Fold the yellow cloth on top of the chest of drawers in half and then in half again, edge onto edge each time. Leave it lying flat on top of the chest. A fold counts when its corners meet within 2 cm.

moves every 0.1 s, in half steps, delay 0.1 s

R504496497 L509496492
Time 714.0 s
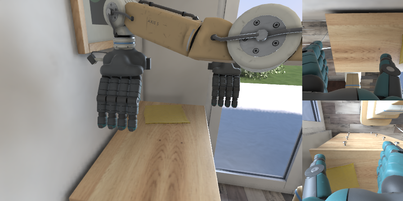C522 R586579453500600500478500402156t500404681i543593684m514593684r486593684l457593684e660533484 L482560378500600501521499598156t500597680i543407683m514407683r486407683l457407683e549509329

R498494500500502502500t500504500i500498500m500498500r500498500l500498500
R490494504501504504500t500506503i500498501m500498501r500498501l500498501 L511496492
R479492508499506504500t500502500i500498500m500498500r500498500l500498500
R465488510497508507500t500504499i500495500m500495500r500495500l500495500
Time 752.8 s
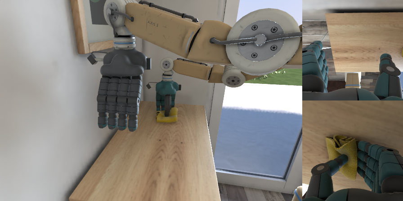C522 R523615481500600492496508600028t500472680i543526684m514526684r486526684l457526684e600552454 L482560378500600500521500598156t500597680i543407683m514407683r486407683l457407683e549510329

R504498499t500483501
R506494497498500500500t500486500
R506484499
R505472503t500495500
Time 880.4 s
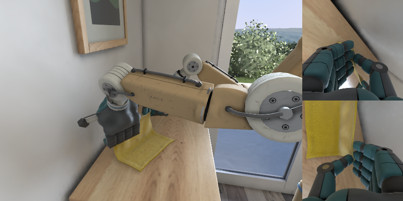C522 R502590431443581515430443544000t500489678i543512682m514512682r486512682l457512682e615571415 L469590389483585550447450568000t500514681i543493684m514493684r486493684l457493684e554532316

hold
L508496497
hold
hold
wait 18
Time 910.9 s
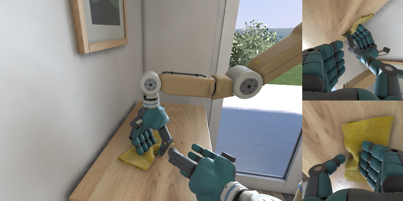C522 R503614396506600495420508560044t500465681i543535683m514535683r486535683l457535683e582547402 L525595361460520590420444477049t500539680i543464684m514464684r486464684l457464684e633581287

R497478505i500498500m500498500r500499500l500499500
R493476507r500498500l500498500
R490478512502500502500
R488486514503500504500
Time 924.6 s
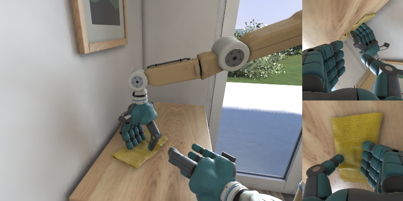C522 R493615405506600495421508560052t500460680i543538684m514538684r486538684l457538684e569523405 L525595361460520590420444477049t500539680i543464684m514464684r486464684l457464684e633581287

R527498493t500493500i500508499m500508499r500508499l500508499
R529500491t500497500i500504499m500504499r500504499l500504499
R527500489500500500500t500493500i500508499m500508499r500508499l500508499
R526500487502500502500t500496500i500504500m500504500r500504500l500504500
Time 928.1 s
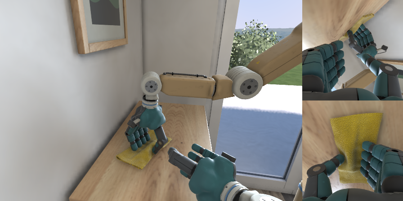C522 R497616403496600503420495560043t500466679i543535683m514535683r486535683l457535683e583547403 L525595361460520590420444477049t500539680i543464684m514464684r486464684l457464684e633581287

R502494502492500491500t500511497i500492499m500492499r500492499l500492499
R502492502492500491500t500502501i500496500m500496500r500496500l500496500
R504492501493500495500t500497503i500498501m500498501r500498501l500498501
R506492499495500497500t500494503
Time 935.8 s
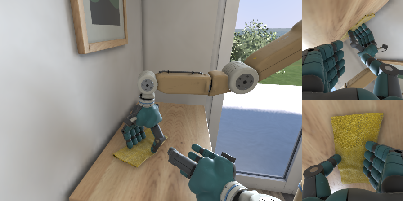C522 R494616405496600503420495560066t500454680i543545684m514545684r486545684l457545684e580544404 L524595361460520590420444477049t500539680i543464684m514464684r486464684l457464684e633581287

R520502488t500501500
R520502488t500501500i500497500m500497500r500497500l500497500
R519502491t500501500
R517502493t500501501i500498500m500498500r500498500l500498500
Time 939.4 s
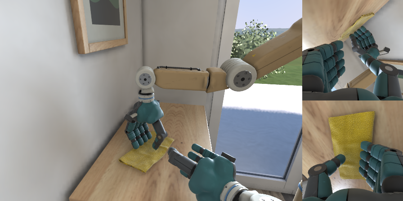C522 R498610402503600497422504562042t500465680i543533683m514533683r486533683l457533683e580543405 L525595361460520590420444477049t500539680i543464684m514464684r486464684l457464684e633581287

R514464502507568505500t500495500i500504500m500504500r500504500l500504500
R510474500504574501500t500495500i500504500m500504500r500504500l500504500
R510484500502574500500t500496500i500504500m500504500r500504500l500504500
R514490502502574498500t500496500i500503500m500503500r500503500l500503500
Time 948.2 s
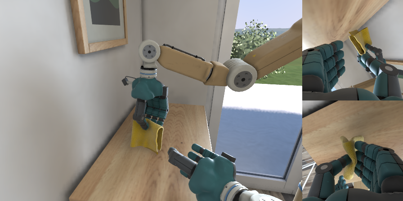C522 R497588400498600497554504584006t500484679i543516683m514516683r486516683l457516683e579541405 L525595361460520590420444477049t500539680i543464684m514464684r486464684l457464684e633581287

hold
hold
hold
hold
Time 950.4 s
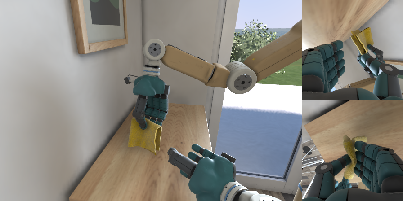C522 R495587398487597481552523582006t500484679i543516683m514516683r486516683l457516683e583546411 L525595361460520590420444477049t500539680i543464684m514464684r486464684l457464684e633581287

R503504491455498524500
R501504496458500526500
R505514507464500525500
R514526520471502519500
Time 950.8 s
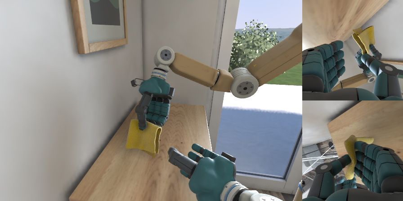C522 R495588396471583452545556570006t500484679i543516683m514516683r486516683l457516683e594554422 L525595361460520590420444477049t500539680i543464684m514464684r486464684l457464684e633581287

R519536529482502511500
R522540531493500505500
R521536529500500500500
R521532525504500497500
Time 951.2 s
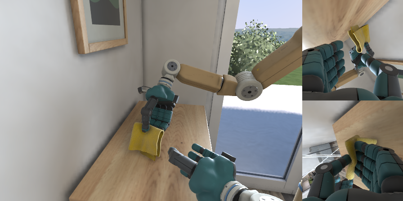C522 R498596401464573442539569561006t500484679i543515683m514515683r486515683l457515683e603559428 L525595361460520590420444477049t500539680i543464684m514464684r486464684l457464684e633581287

R518524519506500497500
R510512510506500499500
R505504503
hold
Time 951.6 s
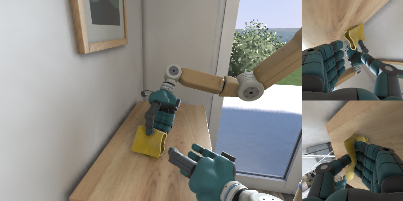C522 R501601406465575444540567563006t500484679i543515683m514515683r486515683l457515683e605560430 L525595361460520590420444477049t500539680i543464684m514464684r486464684l457464684e633581287

hold
hold
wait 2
R501494496
hold
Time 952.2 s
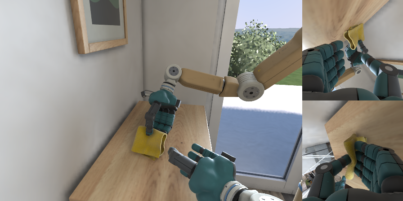C522 R501602406465575444540566564006t500484679i543515683m514515683r486515683l457515683e605561430 L525595361460520590420444477049t500539680i543464684m514464684r486464684l457464684e633581287

R503496495
hold
hold
R505500503
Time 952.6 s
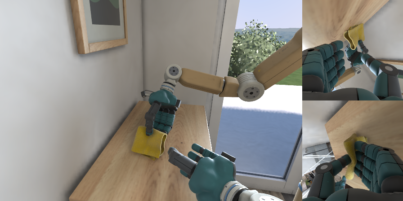C522 R501602406465575444540566564006t500484679i543515683m514515683r486515683l457515683e605561430 L525595361460520590420444477049t500539680i543464684m514464684r486464684l457464684e633581287

R508504509498500500500
R515512518496500501500
R521518525494500503500
R522522531
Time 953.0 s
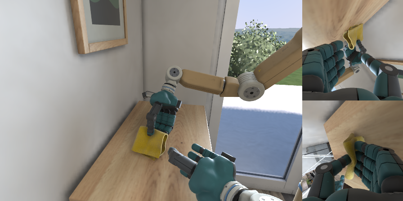C522 R502603408465574443540567563006t500484679i543515683m514515683r486515683l457515683e607561431 L525595361460520590420444477049t500539680i543464684m514464684r486464684l457464684e633581287

R522520531
R521520527
R519518525502500500500
R515512518
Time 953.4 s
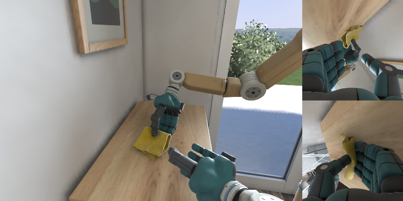C522 R507609416464573442539568562006t500484679i543515683m514515683r486515683l457515683e611562435 L525595361460520590420444477049t500539680i543464684m514464684r486464684l457464684e633581287

R512506510502500500500
R507500505
hold
R502496498
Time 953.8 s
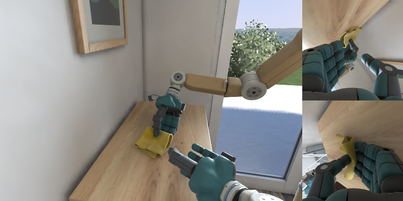C522 R509611418464574443539567562006t500484679i543515683m514515683r486515683l457515683e613562437 L525595361460520590420444477049t500539680i543464684m514464684r486464684l457464684e633581287

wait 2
R501492496
R501484494
R499472492502500498500
R498460490
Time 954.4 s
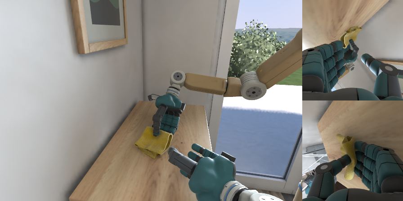C522 R508610418464574443540567562006t500484679i543515683m514515683r486515683l457515683e613562437 L525595361460520590420444477049t500539680i543464684m514464684r486464684l457464684e633581287

R496446487502502498500 L500494498502500500500
R494438487503502495500 L500492498504500501500t500501500i500499500m500499500r500499500l500499500
R492432487505502491500 L495488497506498501500
R490432488506504489500 L491484497506498499500
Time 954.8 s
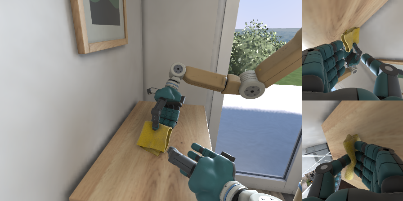C522 R507600416465576445542565563006t500484679i543515683m514515683r486515683l457515683e611560437 L524595361460519590420444476049t500539680i543464684m514464684r486464684l457464684e633581286

R489434482508506488500 L486476498508498497500
R484434476508508488500 L482472499511498496500t500501500i500499500m500499500r500499500l500499500
R481436473508508488500 L479470498514496498500
R479438471508508490500 L479470498512496498500
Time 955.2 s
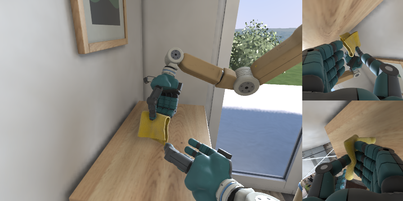C522 R504586413470581451550558564005t500484679i543516683m514516683r486516683l457515683e603556436 L521590361459514590420448472051t500540680i543463684m514463684r486463684l457463684e630581285

R477438472509510494500 L477472498512496498500
R475440472511514494500 L475474498512498500500t500501500
R473442472509516494500 L474476501510498500500
R471442471510516496500 L469476499510496498500
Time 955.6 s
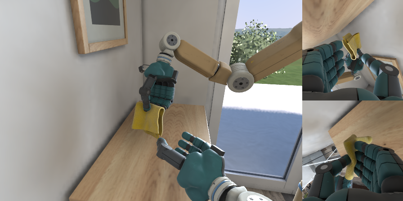C522 R498574408471586459559550563005t500484678i543516683m514516683r486516683l457516683e593550430 L516585361457506590420452465052t500540680i543463684m514463684r486463684l457463684e626581284

R470446469510518496500 L469480499510496496500t500501500
R470448465510520496500 L467482500510496498500t500502500i500499500m500499500r500499500l500499500
R471452462511520496500 L467486500510496496500
R473454462511520496500 L470488501508496497500t500501500
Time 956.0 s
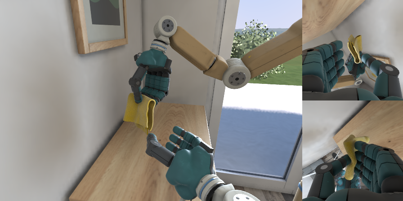C522 R492564403469589468568544559005t500484678i543516683m514516683r486516683l457516683e584543422 L509581362456501590420455461052t500541680i543463684m514463684r486463684l457463684e619580283

R478462465508516497500 L474490501506498497500
R483470471506512499500 L480492499506498497500t500501500i500499500m500499500r500499500l500499500
R491480481504510499500 L488494500
R496486489502506502500 L496494501
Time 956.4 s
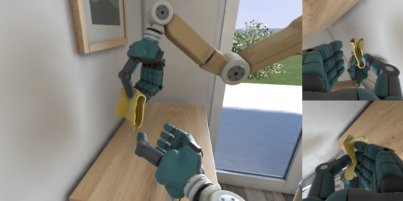C522 R485555394468592479577538552005t500485678i543516683m514516683r486516683l457516683e577537413 L502580362454497589419460457054t500542680i543462684m514462684r486462684l457462684e614579283

hold
R504494499 L502496502
R504496501500500500500
hold
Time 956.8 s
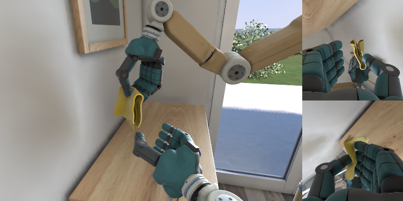C522 R484554393467592481578538550005t500485678i543516683m514516683r486516683l457516683e576536411 L501579362454496588419461456055t500542680i543461684m514461684r486461684l457461684e613579283

hold
R502496500
Lt500497500i500504500m500504500r500504500l500504500
R504494499 L505496503t500498500i500502500m500502500r500502500l500502500
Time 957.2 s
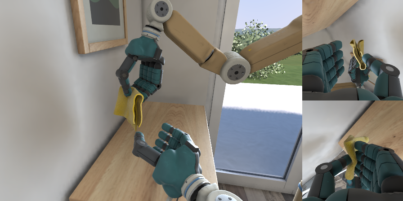C522 R484554393467593481578538550005t500485678i543516683m514516683r486516683l457516683e576536411 L500579362453496588419461456055t500542680i543461684m514461684r486461684l457461684e613579283

R504492499 L504494510t500495499i500503499m500503499r500503499l500503499
R504486499 L499496518t500495500i500505500m500505500r500505500l500505500
R504484501 L496498525t500495500i500505500m500505500r500505500l500505500
R504482501 L500504535t500495500i500505500m500505500r500505500l500505500
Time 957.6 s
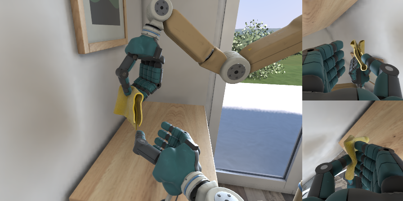C522 R484553393467593481578538550005t500485678i543516683m514516683r486516683l457516683e575535411 L501579363453496588419461456049t500540680i543464683m514464683r486464683l457464683e612579285

R504482501 L504508544t500495500i500505500m500505500r500505500l500505500
R504484499 L502508548t500495500i500505500m500505500r500505500l500505500
R504486499 L498504549t500495500i500505500m500505500r500505500l500505500
L494500546t500495500
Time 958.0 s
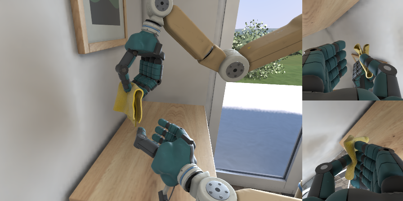C522 R484550393467593481578538550005t500485678i543516683m514516683r486516683l457516683e574534412 L500581373453496588419461456037t500534680i543471684m514471684r486471684l457471684e611578292

R502494500 L490498538t500499500i500501500m500501500r500501500l500501500
L487498533t500496500i500502500m500502500r500502500l500502500
L486494525t500499500i500501500m500501500r500501500l500501500
L486490515t500496500i500502500m500502500r500502500l500502500
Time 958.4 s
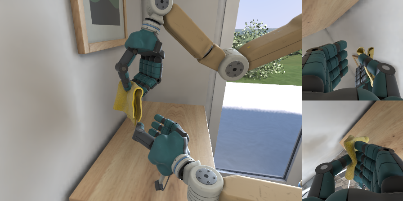C522 R484549393467593481578538550005t500485678i543516683m514516683r486516683l457516683e574533412 L497582382453496588419461456030t500530680i543474683m514474683r486474683l457474683e608577298

L487488504t500499500i500499500m500499500r500499500l500499500
L485490495i500499500m500499500r500499500l500499500
L482488491i500499500m500499500r500499500l500499500
R504496497 L484488489
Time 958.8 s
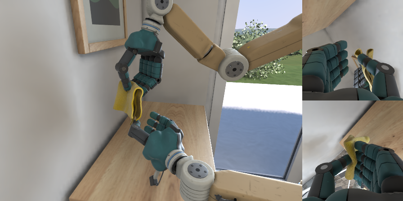C522 R484549393467593481578538550005t500485678i543516683m514516683r486516683l457516683e574533412 L493580384454496588419461456027t500528680i543475683m514475683r486475683l457475683e603575298

L486488490
L490488492
R504496499 L495490493
L499494496
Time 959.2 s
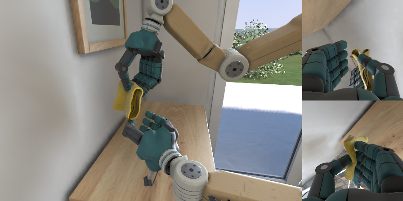C522 R484549393467593481578538550005t500485678i543516683m514516683r486516683l457516683e574533412 L489579382454496589419461456028t500528680i543475683m514475683r486475683l457475683e600575296

hold
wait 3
R504496501
hold
hold
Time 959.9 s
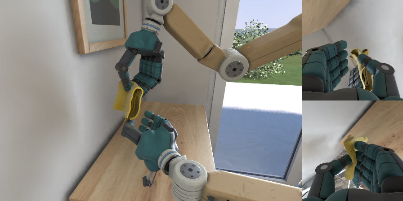C522 R484549393467593481578538550005t500485678i543516683m514516683r486516683l457516683e574533412 L489578381453496588419461456028t500528680i543475683m514475683r486475683l457475683e599574296

R504498499
hold
L502498500
L502502498
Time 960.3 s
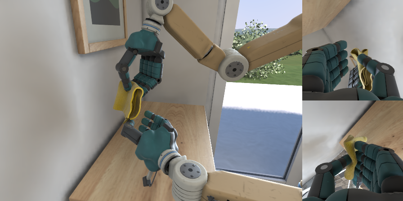C522 R484549393467593481578538550005t500485678i543516683m514516683r486516683l457516683e574533412 L489579381453496588419461456028t500528680i543475683m514475683r486475683l457475683e599574296

L499504496
L497502496
L498500498
hold
